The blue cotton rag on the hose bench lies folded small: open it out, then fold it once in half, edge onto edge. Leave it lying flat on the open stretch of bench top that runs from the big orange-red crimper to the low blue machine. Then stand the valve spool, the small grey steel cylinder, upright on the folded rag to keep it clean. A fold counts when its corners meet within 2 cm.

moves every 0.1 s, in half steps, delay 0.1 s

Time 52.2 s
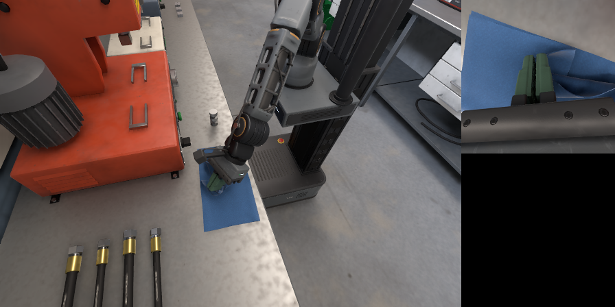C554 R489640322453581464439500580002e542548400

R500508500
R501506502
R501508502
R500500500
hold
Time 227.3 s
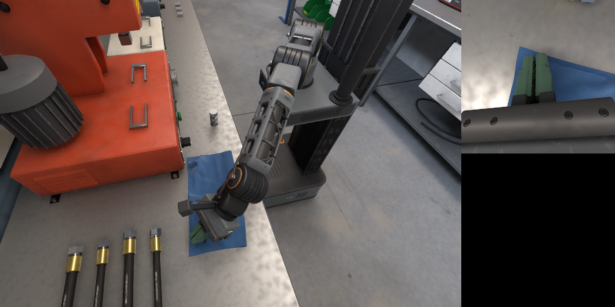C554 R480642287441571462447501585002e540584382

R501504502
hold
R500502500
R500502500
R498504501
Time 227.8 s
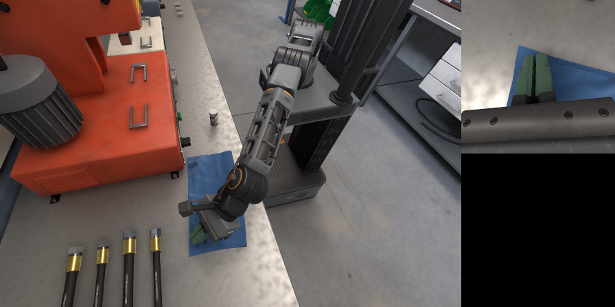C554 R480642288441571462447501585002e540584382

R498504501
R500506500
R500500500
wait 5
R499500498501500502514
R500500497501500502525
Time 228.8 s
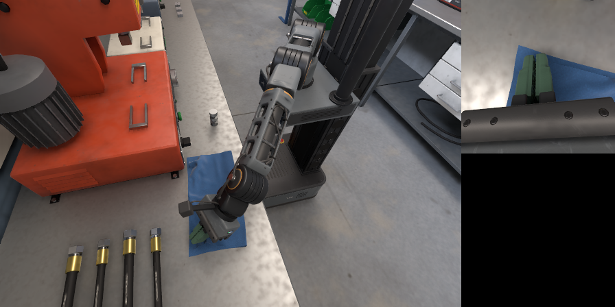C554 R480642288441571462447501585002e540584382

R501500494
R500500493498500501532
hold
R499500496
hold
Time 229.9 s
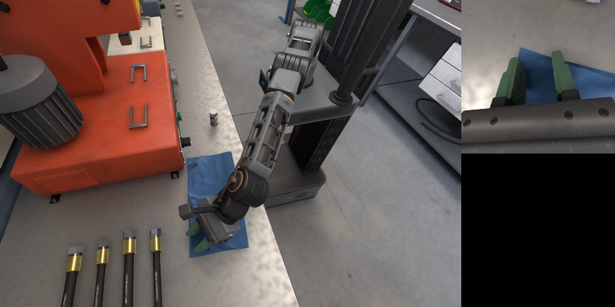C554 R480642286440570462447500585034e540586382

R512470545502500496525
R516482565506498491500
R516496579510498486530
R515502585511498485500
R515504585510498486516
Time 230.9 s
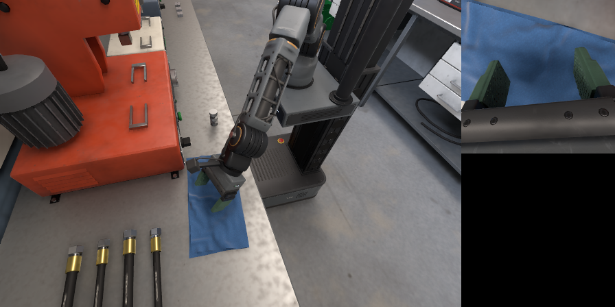C554 R486639315451581468445500584080e541553396

hold
hold
R500504500
R500506500
R500506500
R500506500
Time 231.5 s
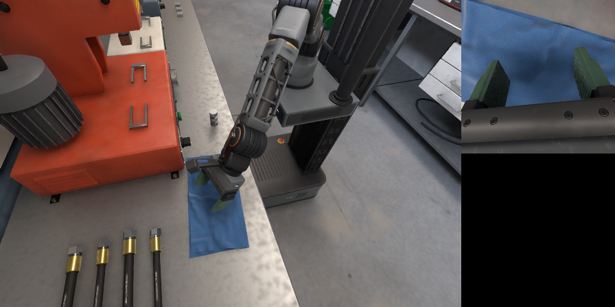C554 R486640315451581468445500584080e541554395

R500508500
R500508500
R500506500
R500506500
R500508500
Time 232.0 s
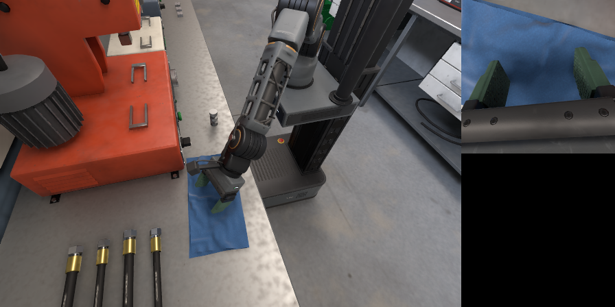C554 R486642315451581468445500584080e541555395

R500508500
R500506500
R500500500
hold
hold
hold
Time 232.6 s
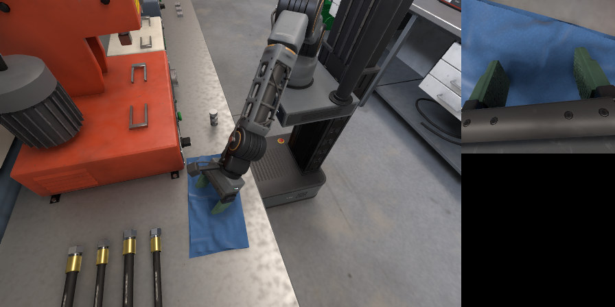C554 R486643315451581468445500584080e540555394

hold
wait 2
R504500488498500501500
R507502471498498504500
R510502461496498505500
R511502460496498505500
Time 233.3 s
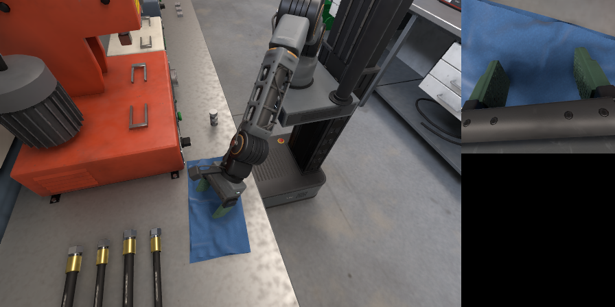C554 R487643310450580466445500583080e541558392

R510502459496498505500
R510504459496498505500
R508504460496498505500
R508502460496496505500
R507502458495496506500
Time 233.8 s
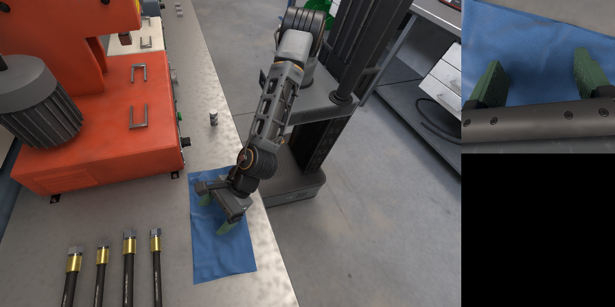C554 R489643300447576463443500582080e543563388

R506502459495496506500
R506502459496496505500
R505502458496496505500
R505502458495496506500
R505504458495496506500
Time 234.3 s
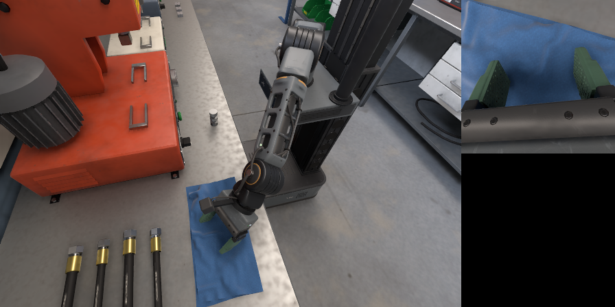C554 R491643288444571458440500580080e544574383

R506504459496496505500
R504502461496494505500
R502504472
hold
hold
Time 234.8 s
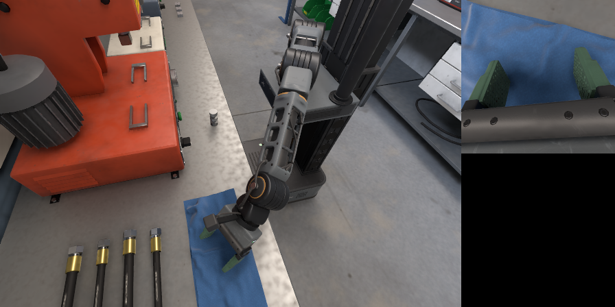C554 R492642280443568454437500578080e545584380

hold
R498484501
R496468505500500500490
R489458520499502498500
R479460537502504496479
R472472547508510490500
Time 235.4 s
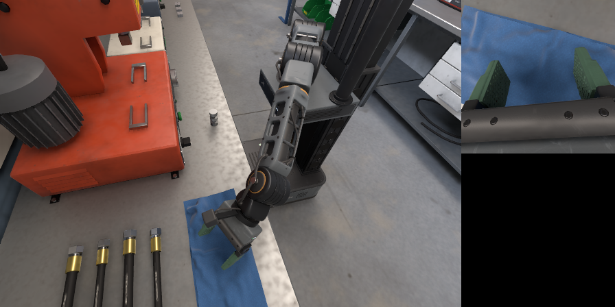C554 R491636283443569455438501578078e544575383

R467490550511516485476
R464500550513518481500
R462504551514520478484
R464504552513520476500
R465506551513520476490
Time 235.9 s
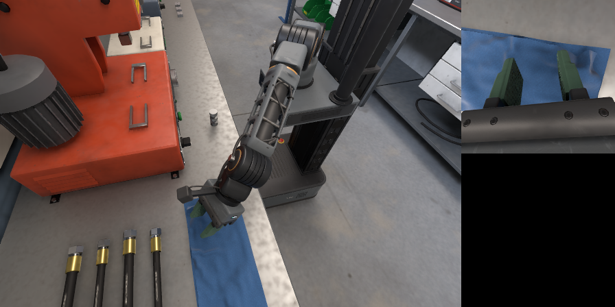C554 R481634296450581471451501587039e538572386

R466506549511520478500
R469510546509516481500
R480520531506510488500
R491528519
R496522508502502499500
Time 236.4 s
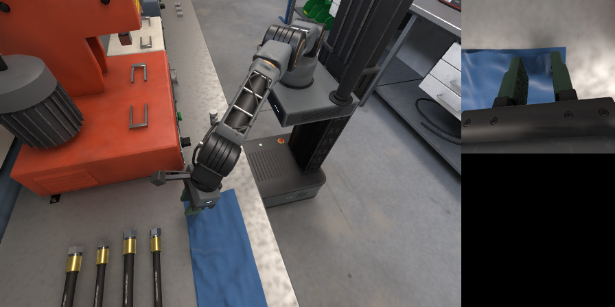C554 R474637307460590484463500593030e533575388

hold
hold
hold
R500508497
R500518497
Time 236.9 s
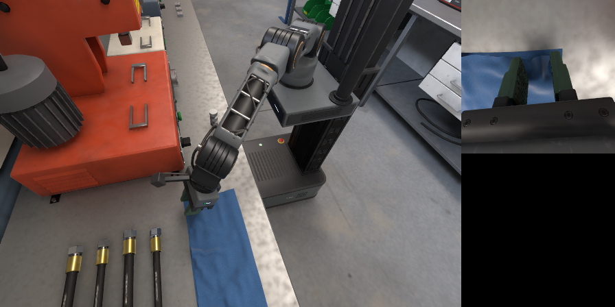C554 R473639308460591485464500593030e533575388

R500520497
R500514497
R502508499
hold
hold
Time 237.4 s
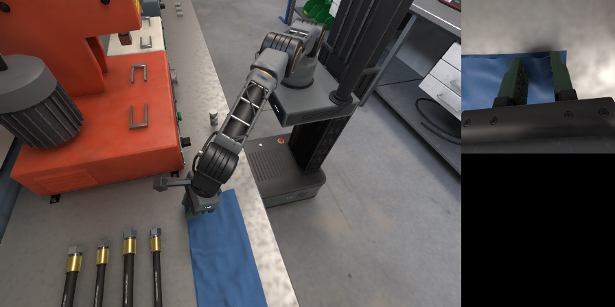C554 R474643307460591485464500593030e533578387

R500500500500500500490
R500500500500500500490
R500500500500500500490
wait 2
R498500501500500500490
R498500501500500500490
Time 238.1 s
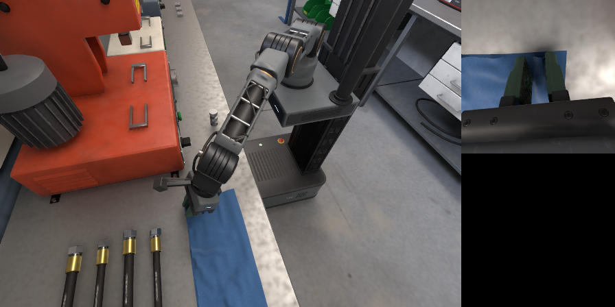C554 R474643307460590485464500593020e533578387

R500500500500500500490
R500500500500500500490
hold
R500498500500500500494
R500498500500500500495
hold
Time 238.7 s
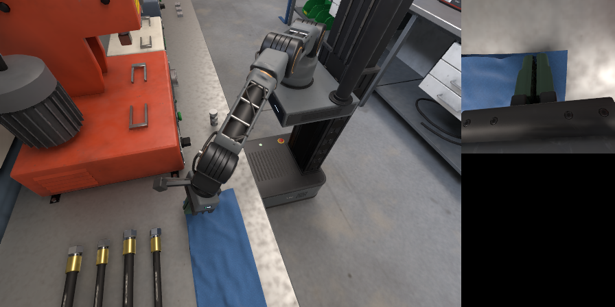C554 R474643307460591485464500593003e533578387

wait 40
R497500500
R494498499
R493500497
hold
hold
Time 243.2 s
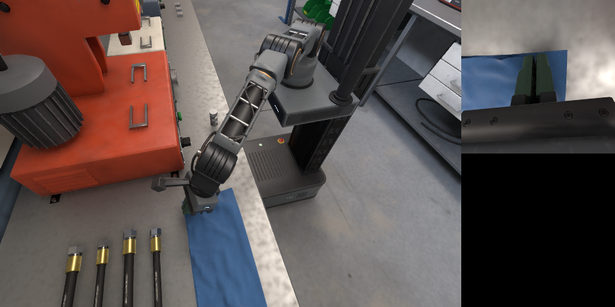C554 R473643307460590485464500593003e532579387

R500502500
R500504500
R500504500
R500504500
R500500500
hold
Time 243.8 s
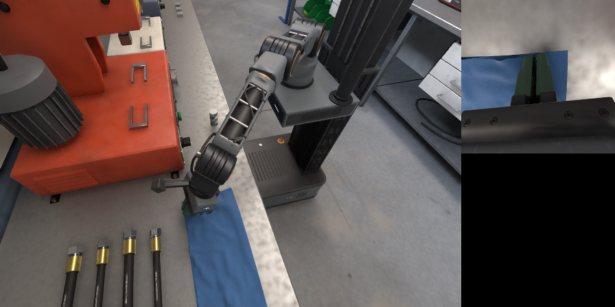C554 R473644306460590485464500593003e532580387

hold
hold
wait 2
R500500503500500500511
R497500507500500500524
R497500510
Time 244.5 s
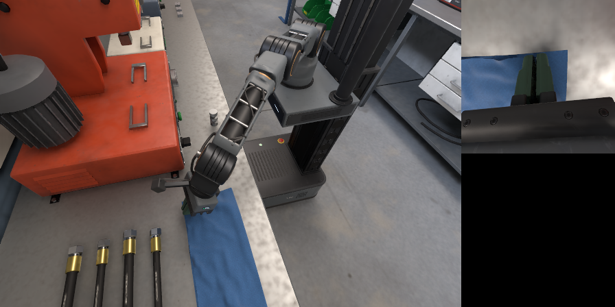C554 R473643307460591485464500593003e532579387

R497500510499500498528
R499500508
R499500508500500500500
hold
hold
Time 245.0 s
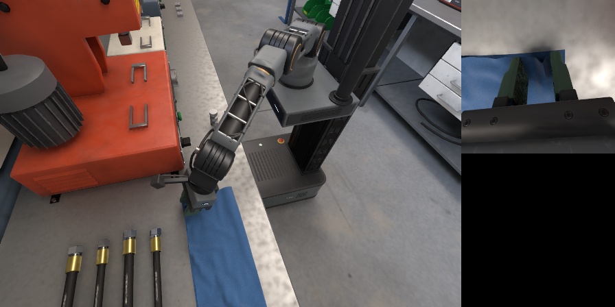C554 R472644309461591484464500593031e532576388

hold
R500492500
R499482498500500500524
R496474498
R494472499
R496482501
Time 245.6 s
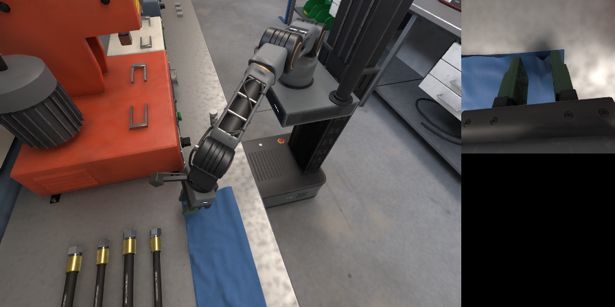C554 R472640309461591484464500593034e532575388

hold
R500500500
hold
hold
hold
R509470516500500500507
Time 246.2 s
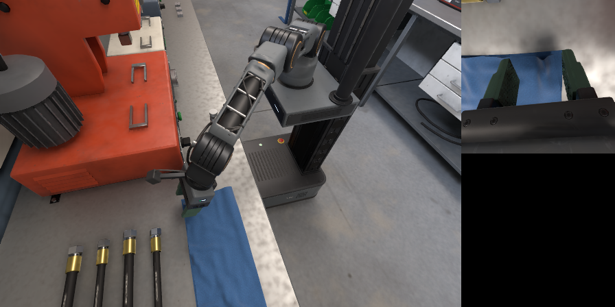C554 R471638309461591484464500593055e532575388

R519440533500500500512
R526430548
R531446559500500500513
R536462572
R541472583500498500507
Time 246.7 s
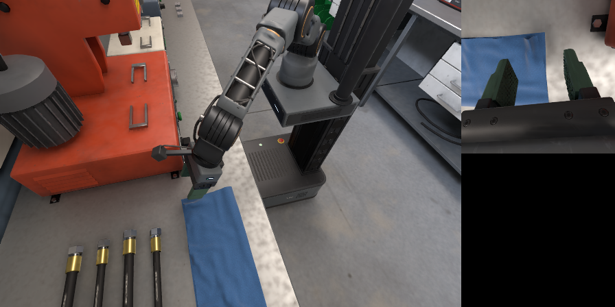C554 R477625320460590484464501593067e538550400

R545478588
R543480589502498499500
R540482592502498499500
R531488593
R515498595501498502500
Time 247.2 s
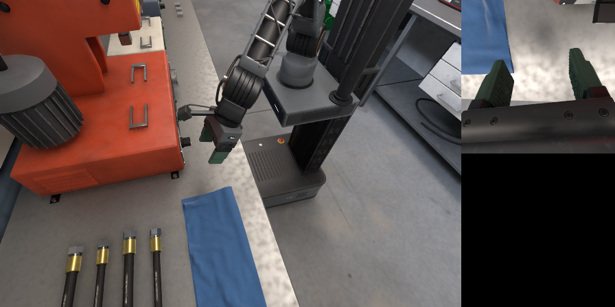C554 R488619342461590483462501592070e545534414

R499508596501498502504
R490514600
R485516601501500502500
R482516600
R482516600500498503503
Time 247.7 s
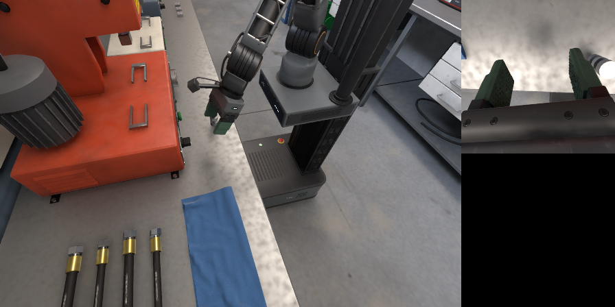C554 R488621368460590482461500592070e550525430

R485518601500498503497
R487516592
R491510557
R497502520500500500507
R498500501
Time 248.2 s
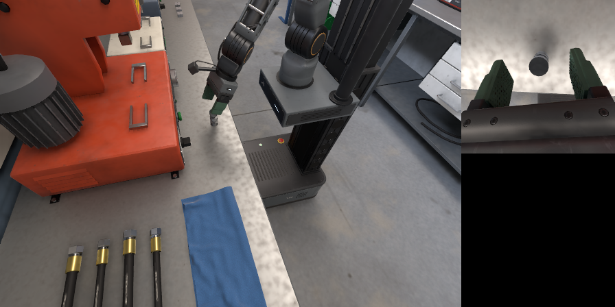C554 R485625391458589481460501591071e552522440

hold
hold
hold
hold
hold
R501526494502498499497
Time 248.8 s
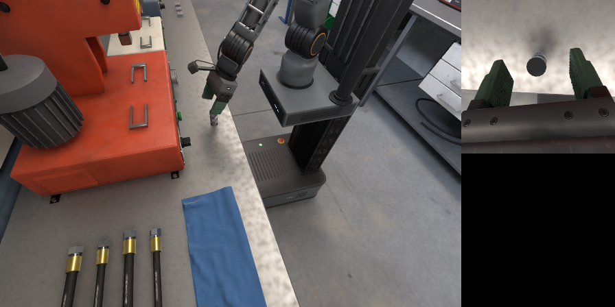C554 R484625392458589481460501591071e552522440

R500552490503498500494
R499560491
R501552494500500500495
R502542496
R500536497
